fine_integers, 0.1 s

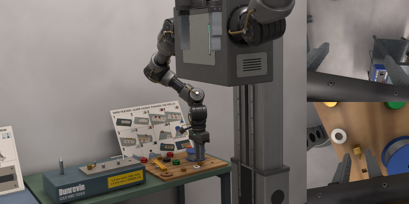R -100 -419 823, 0 0 -100, 5 -100 0, 29. L 411 481 1386, 0 0 -100, 0 100 0, 110. Base. Camera 848 1226 1417, -40 -90 -17, -91 41 -5
-10036,-41893,82337,31386,847,-3,2891,41069,48138,138613,2,-31410,1,11000,0,0,0

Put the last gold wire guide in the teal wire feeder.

-9952,-41833,81830,31377,1121,-4,2891,41070,48152,138606,4,-31408,-1,11000,0,-3,-2
